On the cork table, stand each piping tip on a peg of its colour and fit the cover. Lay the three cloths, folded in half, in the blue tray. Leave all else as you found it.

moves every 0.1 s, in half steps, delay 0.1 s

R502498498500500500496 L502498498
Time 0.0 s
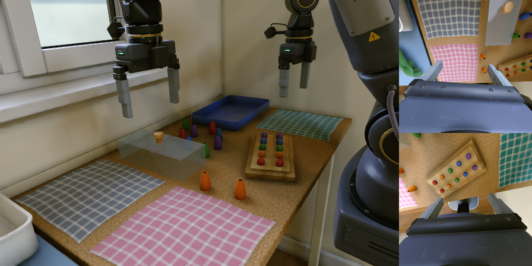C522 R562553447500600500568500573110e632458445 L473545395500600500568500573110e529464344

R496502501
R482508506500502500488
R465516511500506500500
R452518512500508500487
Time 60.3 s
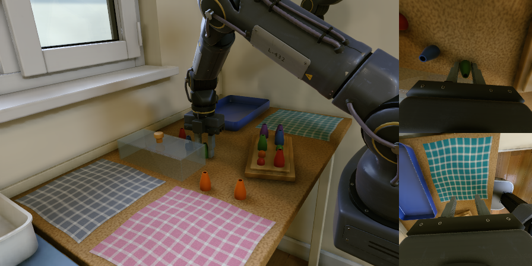C522 R593556506500600500582500443045e630459448 L499600450500600500588500453029e513495388

L500498498
L500498498500500500496
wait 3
L502486498
L502472498
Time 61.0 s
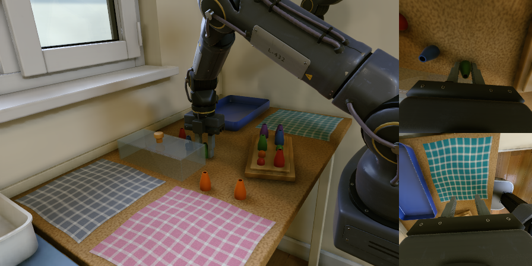C522 R593556506500600500582500443045e630459448 L500600450500600499588500453027e513495388

L502454498
L501442496
L501424496
L505418495
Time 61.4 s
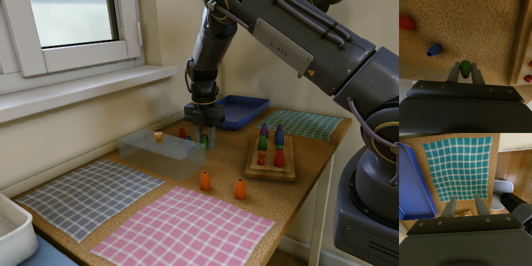C522 R593556506500600500582500443045e630459448 L500592450500600500588500453027e514490385

L521430496500490500500
L540454494500480500500
L555480491500470500500
L567492492500466500500e523476497
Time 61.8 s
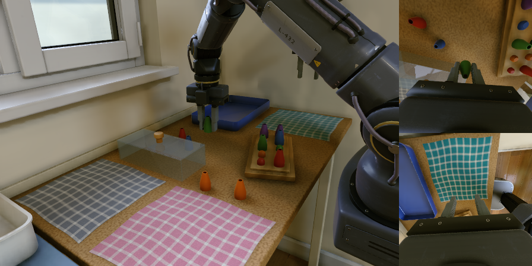C522 R593556506500600500582500443045e630459448 L504578449500600500591500459027e519483381

L572500491500464500500e524480501
L568502490500464500500e528480504
L568500490500462498500
L567496492500462498500
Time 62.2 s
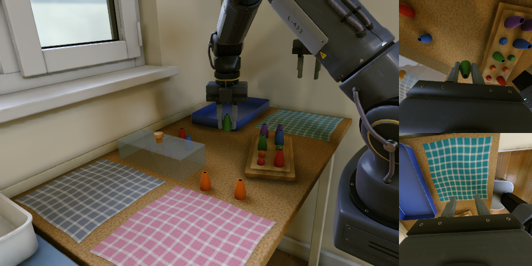C522 R593556506500600500582500443045e630459448 L516578448500600500598500480027e524478381

L568494490500462500500
L566496490500464500500
L568498490500464500500
L568500490500464500500
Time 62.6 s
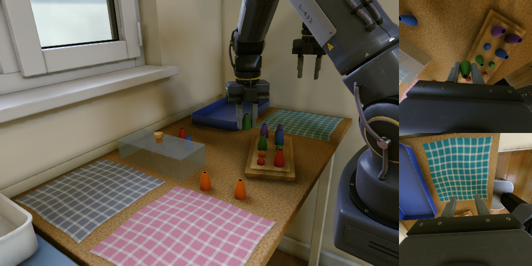C522 R593556506500600500582500443045e630459448 L530577446500600500600500507027e532473382

L568500488500464500500
L566500488500462498500
L562506489500464498500
L555516489500468500500
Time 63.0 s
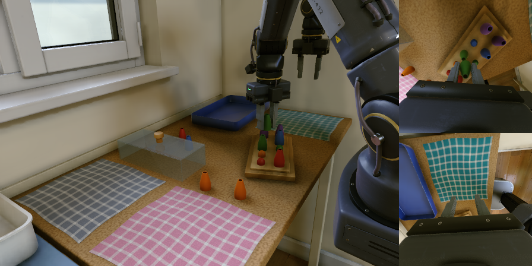C522 R593556506500600500582500443045e630459448 L545577444500600500593500536027e540469383

L536534493500482500500
L517544496
L503542497
L501534496
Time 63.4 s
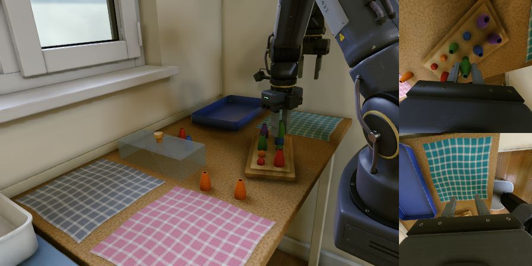C522 R593556506500600500582500443045e629459448 L553584443500600500587500549027e544470388

L500518498
hold
L500498498
hold
L500500498
L500504498
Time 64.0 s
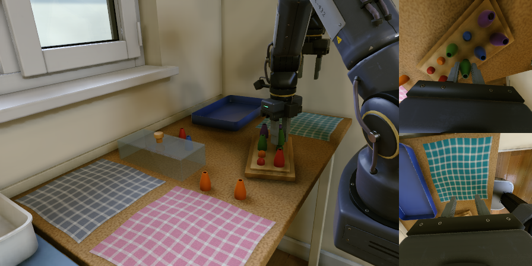C522 R593556506500600500582500443045e630459448 L553588443500600500587500549027e544472390

L500508498
L500510498
L500510498
L500510498
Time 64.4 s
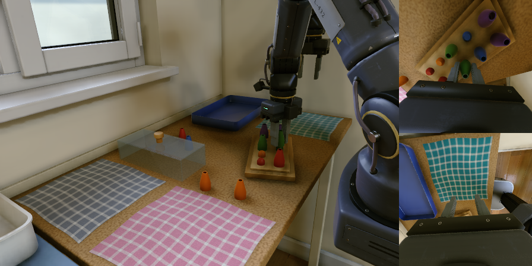C522 R593556506500600500582500443045e630459448 L553590443500600500587500549027e544473391

L500510498
L500510498
L500508498
L500506498
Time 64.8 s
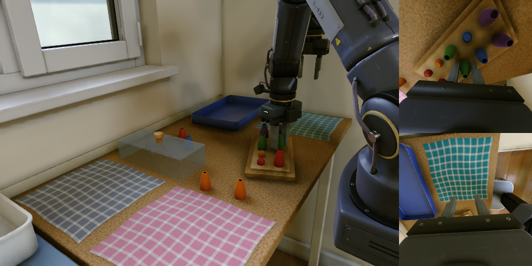C522 R593556506500600500582500443045e630459448 L553592443500600500587500549027e544474393

L500506498
L500506498
L500504498
L500498498
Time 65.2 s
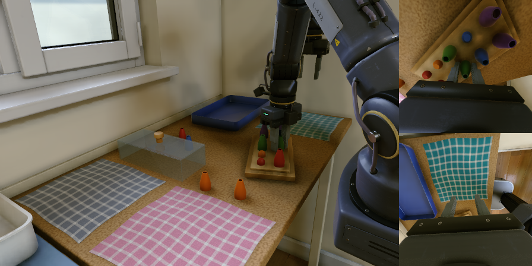C522 R593556506500600500582500443045e630459448 L553594443500600500587500549027e544474394

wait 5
L500500498500500500515
L500500498500498500509
hold
hold
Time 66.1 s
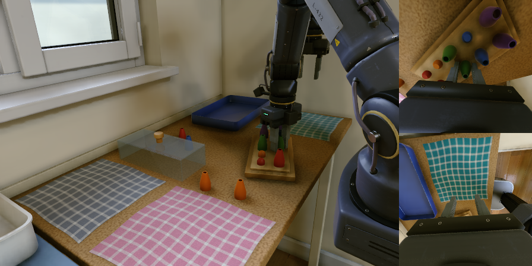C522 R593556506500600500582500443045e630459448 L553594443500600500587500550037e544474394

L501498496500500500496
hold
L500498498
hold
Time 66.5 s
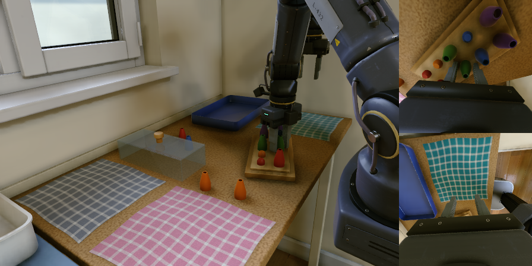C522 R593556506500600500582500443045e630459448 L553594443500600500587500550038e545474394

L500500498502500500497
hold
hold
L500498498500502500507
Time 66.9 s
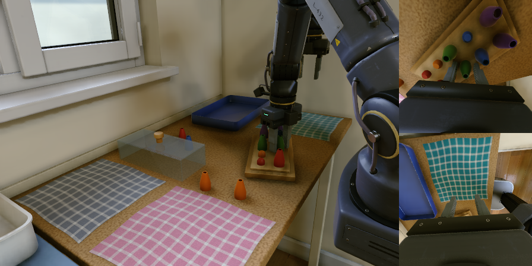C522 R593556506500600500582500443045e630459448 L553594443500600500587500550035e545474394

hold
L500498498500500500500
hold
L498486498
L498472498
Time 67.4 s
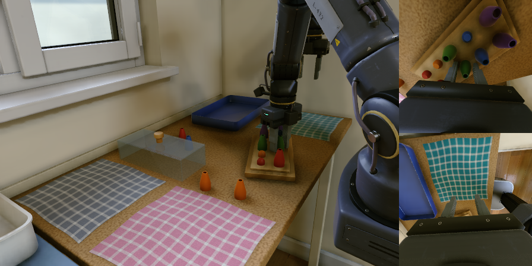C522 R593556506500600500582500443045e630459448 L553594443500600500587500549035e545474394

L500456498
L500444498
L490438500
L473438502500502500505
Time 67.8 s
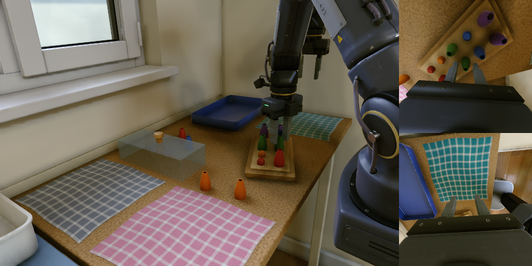C522 R593556506500600500582500443045e630459448 L553586443500600500587500550035e545471389

L446460513
L426484523500504500500
L414500531500506500500
L413502534500506502505
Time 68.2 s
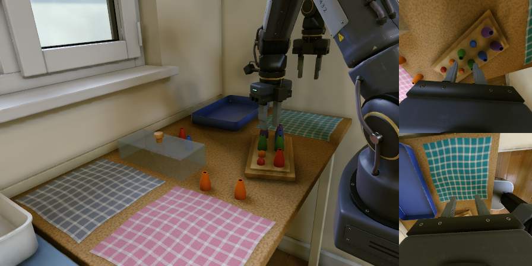C522 R593556506500600500582500443045e629459449 L544577446500600500588499548037e541470384

L415502533500504502500
L416502529500504500500
L415502525500504500500
L415504525502506500503
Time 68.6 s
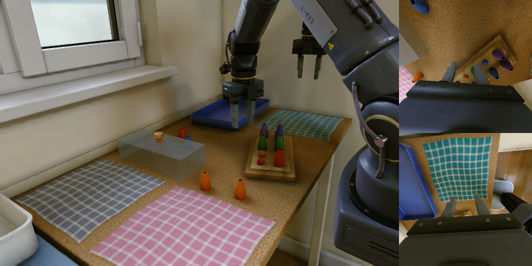C522 R593556507500600500582500443045e630459448 L526578453500600500589500545042e533476388

L413504524502506502500
L411502524500506502500
L411502526
L413504526502504500500
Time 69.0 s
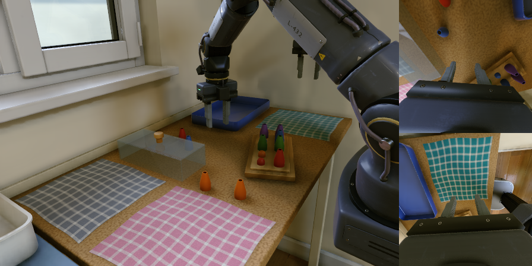C522 R593556506500600500582500443045e630459448 L508579458500600500591500541045e526484391

L417508525502504500500
L426518521502506500500
L452542512
L474566505
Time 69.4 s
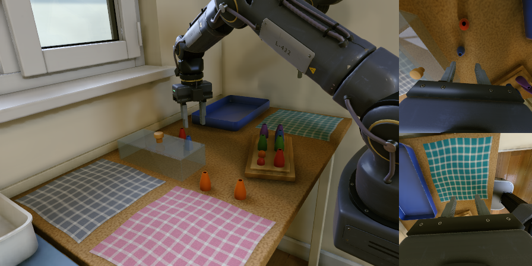C522 R593556506500600500582500443045e630459448 L490581464500600500592500538045e520495396

L491574502500500502500
L497568503
L502552502
L500536498
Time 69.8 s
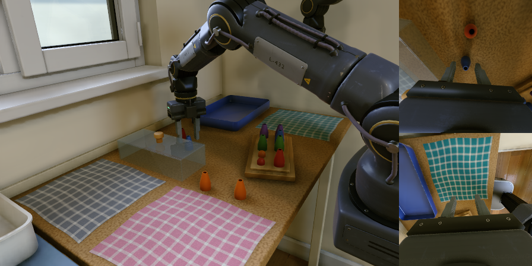C522 R593556506500600500582500443045e630459448 L487595465500600500593500537045e517504400

L500518498
hold
hold
hold
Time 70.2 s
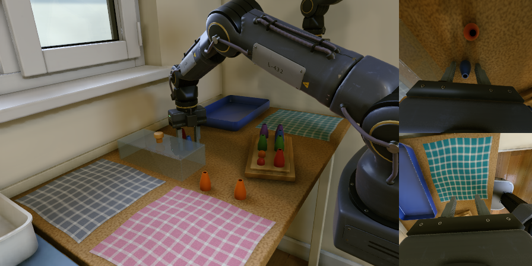C522 R593556506500600500582500443045e630459448 L487600465500600500593500537045e517507401

L500498498500500500496
hold
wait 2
L502498498500500500496
hold
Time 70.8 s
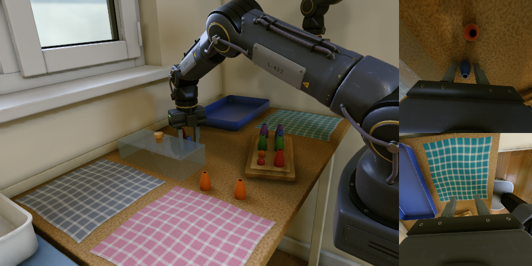C522 R593556506500600500582500443045e630459448 L487600465500600500593500537041e517507401

L500498498500500500496
hold
L500500498502500500496
hold
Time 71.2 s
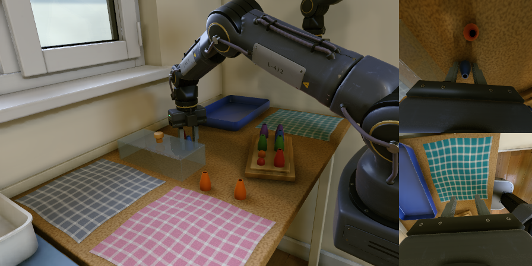C522 R593556506500600500582500443045e630459448 L487600465500600500593500538033e517507401

L500498498500500500496
hold
L502498498500500500496
hold
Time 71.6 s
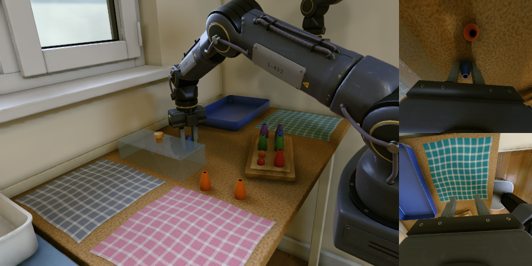C522 R593556506500600500582500443045e630459448 L487600465500600500593500538028e517507401

L500498498500500500496
hold
hold
hold
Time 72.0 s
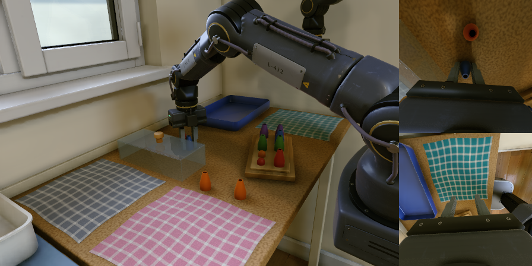C522 R593556506500600500582500443045e630459448 L487600465500600500593500537027e517507401

L500484498
L500470498
L502450498
L504436499
L504418499
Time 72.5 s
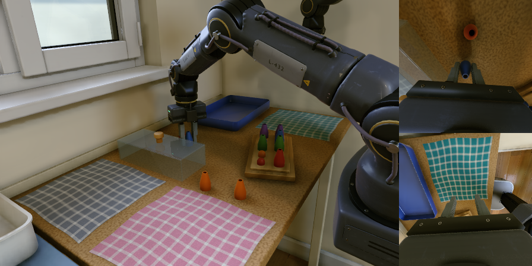C522 R593556506500600500582500443045e630459448 L487597465500600500593500538027e517504400

L507414495
L531428490500498500500
L561456484500496500500
L581480483500494500500
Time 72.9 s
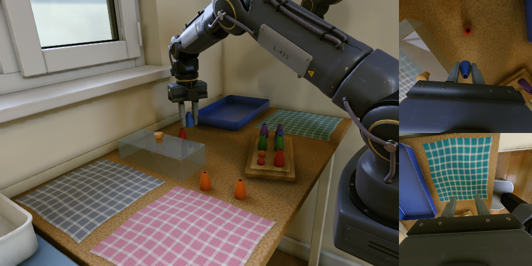C522 R593556506500600500582500443045e630459448 L489579465500600500593500538027e520495397

L592494483500494500500
L598500484500494500500e529462488
L602500483500492498500
L599498485500492498500
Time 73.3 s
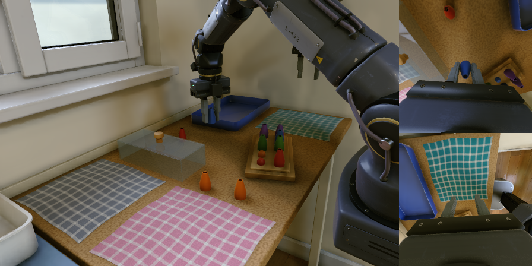C522 R593556506500600500582500443045e630459448 L508577462499600500591501542027e527484393

L599500485498494500500
L599500485498494500500
L599502485500494498500
L591506485500494498500
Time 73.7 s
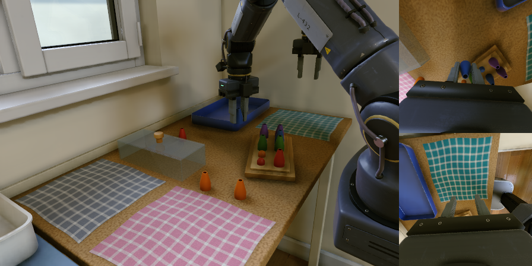C522 R593556506500600500582500443045e630459448 L528577459499600500589501546027e535478392

L579516486500494500500
L549532492500496500500
L524546495
L505544497
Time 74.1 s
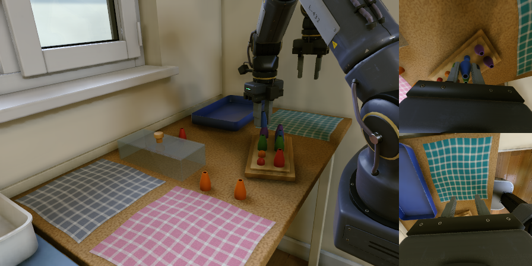C522 R593556506500600500582500443045e630459448 L544581457499600500587500550027e542475394

L499536494
L499518494
hold
L500498500
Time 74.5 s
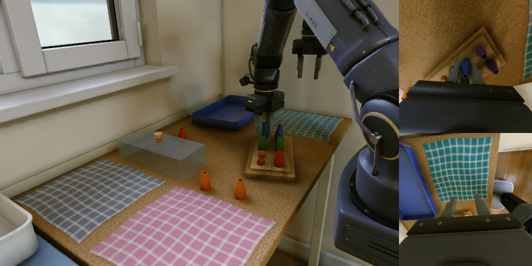C522 R593556507500600500582500443045e630459448 L545588456500600500587500550027e541478397

hold
hold
L502502500
L501506504
L501510504
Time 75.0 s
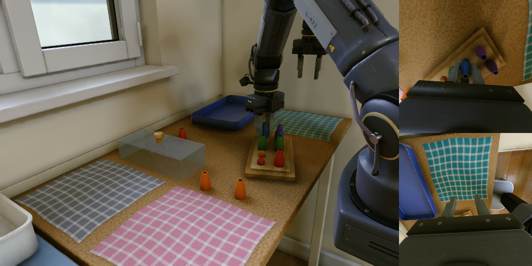C522 R593556506500600500582500443045e630459448 L545589457500600500587500550027e542479397

L500510502
L498510500
L498508498
L500508498
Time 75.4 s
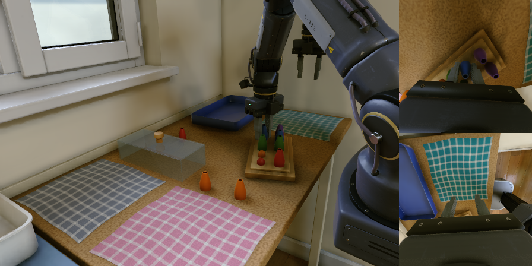C522 R593556506500600500582500443045e630459448 L545591458500600500587500550027e541480399

L500510498
L500510498
L500494498
hold
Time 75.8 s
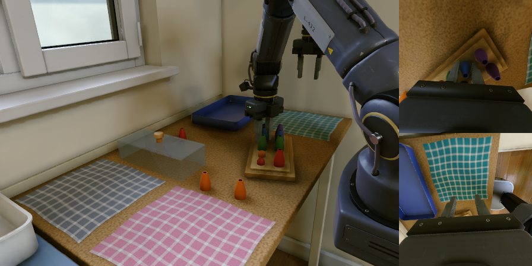C522 R593556507500600500582500443045e630459448 L545593457500600500587500550027e541481400

hold
L500500498
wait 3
L499498494
hold
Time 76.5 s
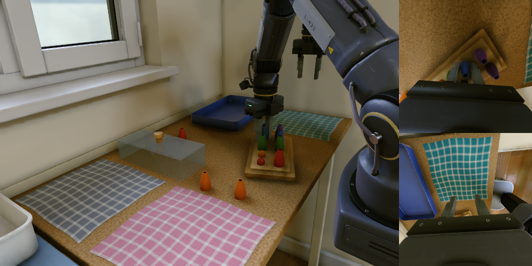C522 R593556506500600500582500443045e630459448 L545592458500600500587500550027e541481399

L499500494
L499502496
L500504498
L500506500
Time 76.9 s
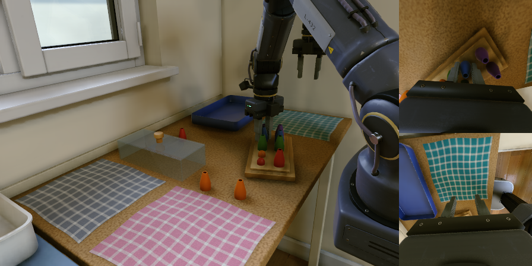C522 R593556506500600500582500443045e630459448 L544592457500600500587500550027e541480399

L502506498
L500504498
L501504496
hold
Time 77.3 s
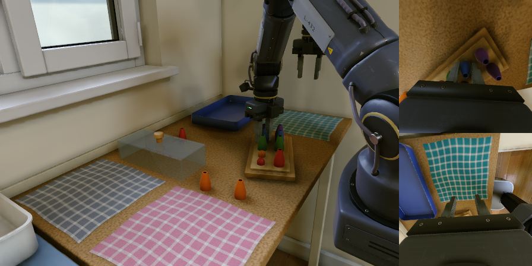C522 R593556506500600500582500443045e630459448 L545593457500600500587500550027e541481400

hold
L500500498
hold
hold
L500500498500500500514
L500500498500500500509
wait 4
